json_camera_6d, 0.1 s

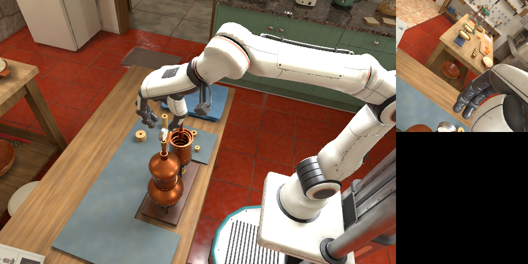R -96 -25 695, -10 59 80, -94 -31 11, 33, tips 21 39 177, 34 94 178, 9 94 178, -14 57 94, -30 55 85. Base. Camera 998, 7 -65 -75
{"arm": {"position": [-0.096, -0.025, 0.695], "rotation": [-0.315, 0.743, -0.590, -0.943, -0.313, 0.110], "gripper": 0.033, "thumb": [0.021, 0.039, 0.177], "index": [0.034, 0.094, 0.178], "middle": [0.009, 0.094, 0.178], "ring": [-0.014, 0.057, 0.094], "little": [-0.030, 0.055, 0.085]}, "base": [0.000, 0.000, 0.000]}

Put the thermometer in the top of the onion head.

{"arm": {"position": [-0.090, -0.029, 0.697], "rotation": [-0.315, 0.743, -0.590, -0.943, -0.313, 0.110], "gripper": 0.035, "thumb": [0.021, 0.038, 0.177], "index": [0.034, 0.095, 0.178], "middle": [0.009, 0.095, 0.178], "ring": [-0.014, 0.057, 0.093], "little": [-0.030, 0.055, 0.085]}, "base": [0.000, 0.000, 0.000]}
